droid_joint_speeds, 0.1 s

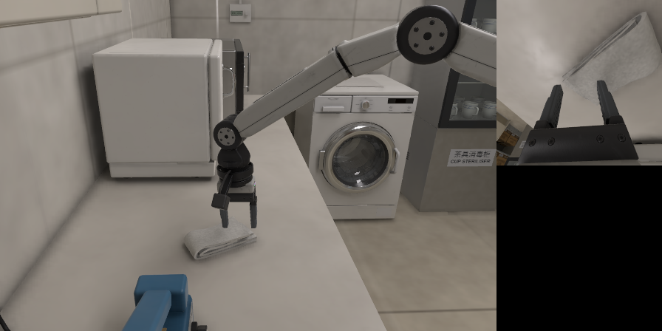R joints -23 64 62 -1 58 -102, 644 221 52, -6 -4 -100, 81 58 -8, 47. Camera 190 705 461, 61 -68 -40, -74 -67 1

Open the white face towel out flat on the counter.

[0.00, 0.32, -0.42, 0.01, 0.37, -0.01, 0.31]
